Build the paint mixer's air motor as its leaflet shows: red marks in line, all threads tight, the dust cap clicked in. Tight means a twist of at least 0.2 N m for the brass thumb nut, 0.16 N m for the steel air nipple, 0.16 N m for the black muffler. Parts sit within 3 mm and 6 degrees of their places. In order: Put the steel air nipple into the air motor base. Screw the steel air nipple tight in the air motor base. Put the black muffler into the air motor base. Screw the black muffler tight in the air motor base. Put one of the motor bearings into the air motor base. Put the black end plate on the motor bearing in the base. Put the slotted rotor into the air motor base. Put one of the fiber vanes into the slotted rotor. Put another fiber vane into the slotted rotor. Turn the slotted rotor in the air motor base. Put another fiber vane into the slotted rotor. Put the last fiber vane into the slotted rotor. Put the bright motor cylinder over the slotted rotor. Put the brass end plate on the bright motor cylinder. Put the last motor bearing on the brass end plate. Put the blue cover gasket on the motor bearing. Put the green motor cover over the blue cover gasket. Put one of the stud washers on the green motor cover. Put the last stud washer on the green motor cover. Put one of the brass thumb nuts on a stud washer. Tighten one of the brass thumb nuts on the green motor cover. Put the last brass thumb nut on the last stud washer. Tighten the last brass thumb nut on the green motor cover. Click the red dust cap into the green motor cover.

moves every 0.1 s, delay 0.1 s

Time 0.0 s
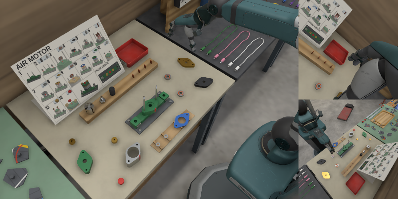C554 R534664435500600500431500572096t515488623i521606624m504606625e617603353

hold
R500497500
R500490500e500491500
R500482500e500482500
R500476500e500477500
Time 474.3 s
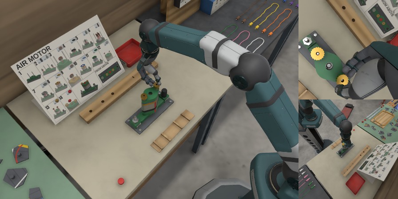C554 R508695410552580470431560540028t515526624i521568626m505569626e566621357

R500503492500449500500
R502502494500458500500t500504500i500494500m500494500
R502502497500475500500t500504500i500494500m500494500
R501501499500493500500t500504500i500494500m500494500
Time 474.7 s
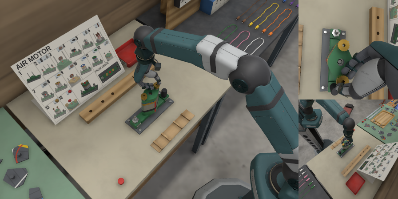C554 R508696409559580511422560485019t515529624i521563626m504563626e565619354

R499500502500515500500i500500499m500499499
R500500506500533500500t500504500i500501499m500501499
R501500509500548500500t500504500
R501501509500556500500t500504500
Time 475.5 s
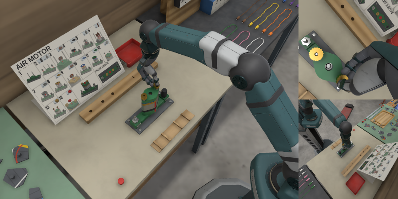C554 R508697411544580458442560555011t515536624i521563625m504562625e567621358

R508500504500559500500
R509500502500559500500
R510500500500560500500
R510500498500560500500
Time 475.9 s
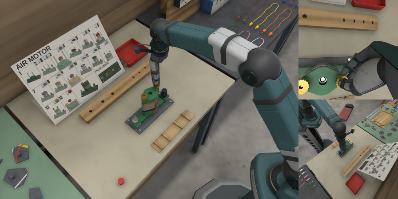C554 R509697412498580440503560580006t515539623i521559624m504560624e572616357

R509501496500560500500
R507501494500560500500
R506501493500560500500t500503499
R505501492500559500500
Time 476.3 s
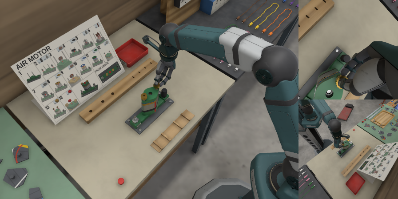C554 R511697412453580462562560551006t515539623i521559624m504560624e577609352

R502501491500559500500
R500501490499558500500
R498501491499553500500
R497501493499544500500
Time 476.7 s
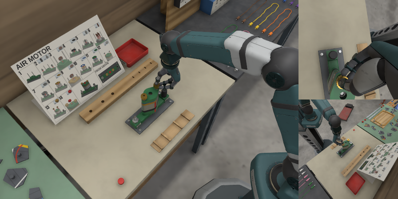C554 R512697410440579510579561488006t515539623i521559624m504560624e579605346

R498501496499526500500
hold
R499501500
R499501500500500500500
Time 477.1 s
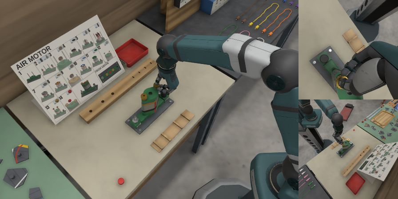C554 R512697409449580533567561457006t515539623i521559624m504560624e578605345

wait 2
Rt500502500
R500499501500497500500t500501500
R500498503500483500500t500499500i500501500m500501500
R501497506500466500500t500497500i500504500m500504500
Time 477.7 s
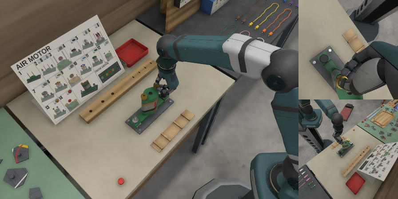C554 R512697409449579533567561458006t515539623i521559624m504560625e579605345

R501497508500452500500t500494500i500505500m500506500
R500497509500444500500t500490500i500509500m500508500
R498499510500441500500t500490501i500505501m500505501
R496500509500440500500i500503501
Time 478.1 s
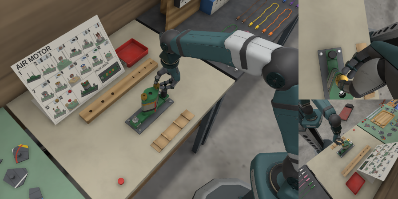C554 R512695410440580498580560504016t515534623i521565624m504566625e579606347

R494500508500441500500t500496501
R493499506500441500500t500498500
R492499504500440500500
R491499502500440501500t500499500
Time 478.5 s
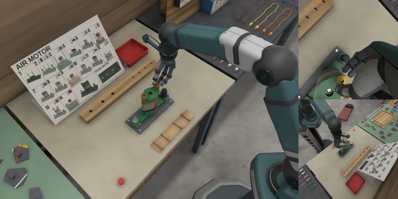C554 R511695412462580453550560562027t515526624i521568625m504568625e576610353

R490500500500440501500
R490501498500441501500
R491501496500440500500
R492500495500440500500
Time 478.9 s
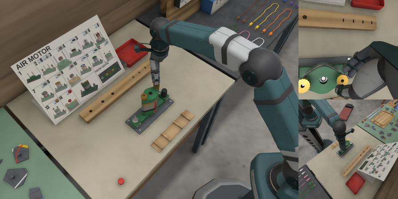C554 R509695411510580440487561578027t515525624i521568625m504568625e571617357

R494500493500441500500
R495500492500441500500
R497501492500441500500
R499503491500441500500t500505500i500495500m500495500
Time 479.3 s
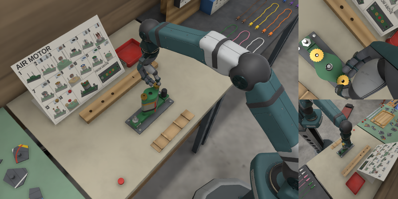C554 R508695410551580468433560542028t515525624i521568625m504568625e566621357

R501503492500447500500
R502502493500456500500i500495500m500494500
R502502496500473500500t500504500i500495500m500494500
R501501499500492500500t500504500i500495500m500497500
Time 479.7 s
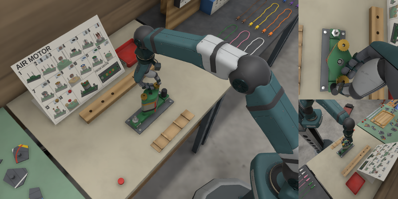C554 R508696408559580511422560485019t515530624i521563625m504564626e565619354

R499500503500515500500i500495500m500500499
R499500505500532500500t500504500i500500499
R500500508500546500500t500504500i500501499
R501500510500554500500t500504500
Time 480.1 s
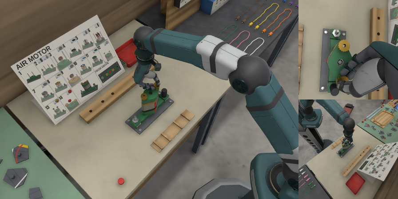C554 R508697408560580504420560495012t515534624i521560626m504562625e565619355

R502500510500557500500t500504500
R504500509500557500500t500502499i500498500
R506500507500558500500t501505498i499496499m501499500
R507500506500558500500
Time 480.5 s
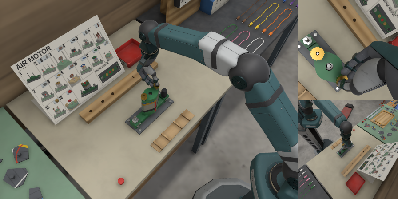C554 R508697410546580460440561552010t515537625i521561625m504563625e567621358

R508500505500558500500t501505499i499496499m500498500
R509500503500558500500i500496499m500498499
R510500501501557500500
R509500499500557500500m500499500
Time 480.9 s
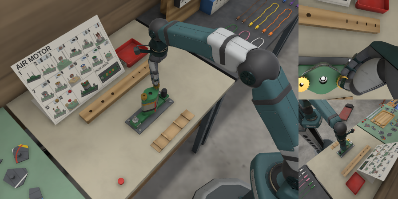C554 R509697412502580439498561580006t515539624i521559625m504561625e572616357

R508500496500558500500
R508500494500558500500
R507501493500557500500m500498500
R505501492500557500500t500503499
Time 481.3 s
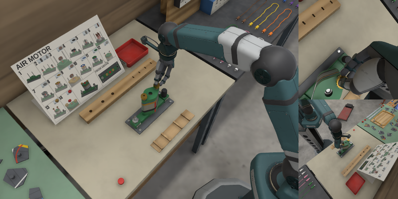C554 R511696412457580458556560556005t515540624i521559625m504561625e577610352

R503501491500557500500i500497500
R501501491500557500500
R499501492499551500500m500498499
R498501493499541499500
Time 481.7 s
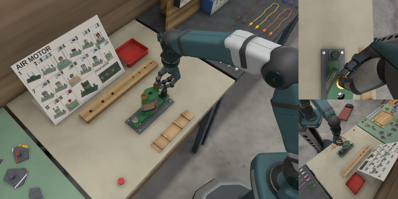C554 R512696410439579502579561498004t515540624i522558625m504560625e579606347

R498501496499524499500t501503499i499498499
R498501499500510500500
R498501500
hold
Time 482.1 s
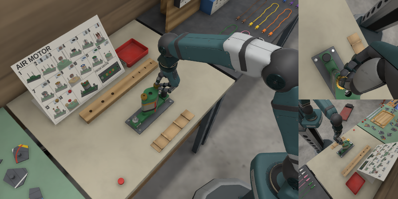C554 R513697410445580525573560467004t515540624i521557625m504560625e579605345

Rt501502499i500499499
R498500500t500501500i500499500m500499500
R498499501500497500500t500499500i500501500m500501500
R499498503500483500500t500497500i500503500m500504500
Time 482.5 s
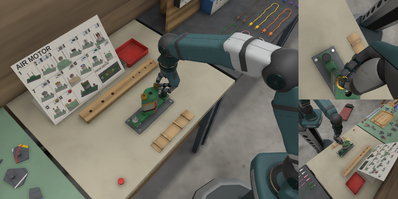C554 R512697409445580525573561467004t515540623i521558625m504560625e579605345

R499498505500468500500t500494500i500505500m500505500
R499498508500454500500t500488501i500510500m500510500
R498498509500447500500t500489501i500510500m500506500
R496499509500443500500i500506500m500503500
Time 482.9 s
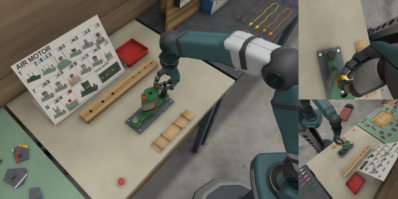C554 R512696410440580502580560498016t515534624i521564625m504566625e579606347

R495499508500442500500t500496500i500501500
R494499507500443500500
R493499506500443501500
R492499504500442501500t500499500i500499500
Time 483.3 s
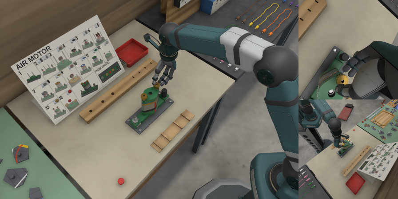C554 R511695412457580457557560556028t515526624i521569625m504569625e577610353

R491499502500442501500
R491500500500443500500
R491501498500443500500
R492501496500443501500
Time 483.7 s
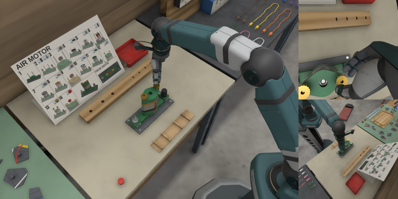C554 R509695412502580439498561580028t515526624i521568625m504569625e572616357

R493500494500442501500
R495500493500443500500
R496501492500443500500
R498502491500443500500
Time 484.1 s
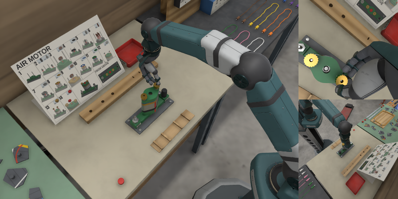C554 R508695410549580464436560547028t515526624i521568625m504569625e566621358

R499502490500443500500t500504500i500496500m500496500
R500503492500449500500
R500503494500458500500t500504500m500496500
R501503496500475500500t500504500i500496500m500496500
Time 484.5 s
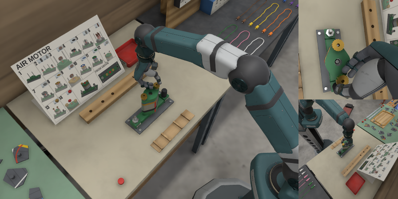C554 R508696409560580503420560496023t515528624i521566625m504566625e565620355

R501501499500493500500m500496500
R500500503500515500500t500503500i500496500m500496500
R499500506500534500500t500504500i500498500m500496500
R500500508500548500500i500501500m500496500
